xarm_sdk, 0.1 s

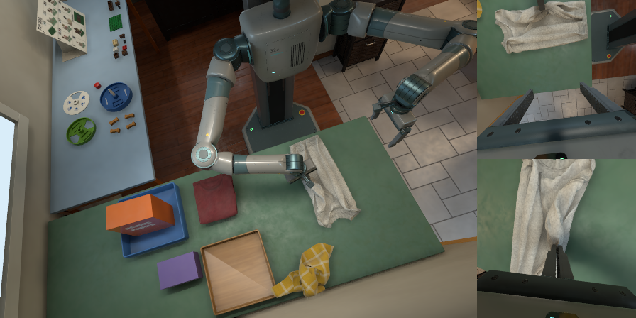R 568 -65 46, 0 28 -96, 13 -95 -27, 4. L 541 238 265, 0 0 -100, -100 -3 0, 120. Base. Camera 898 -292 1244, -40 -4 -91, 27 95 -16
right.set_servo_cartesian([568.0, -64.7, 45.9, -164.1, -1.8, 7.1])
right.set_gripper_position(27)
left.set_servo_cartesian([540.9, 238.4, 264.9, 179.9, 0.3, -88.5])
left.set_gripper_position(799)
base.move(0.0, 0.0, 0.0)

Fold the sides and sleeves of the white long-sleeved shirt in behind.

right.set_servo_cartesian([569.3, -53.3, 45.3, -173.2, -0.7, 7.2])
right.set_gripper_position(0)
left.set_servo_cartesian([541.0, 238.7, 264.9, 179.9, 0.2, -88.5])
base.move(-0.2, 0.0, 0.0)
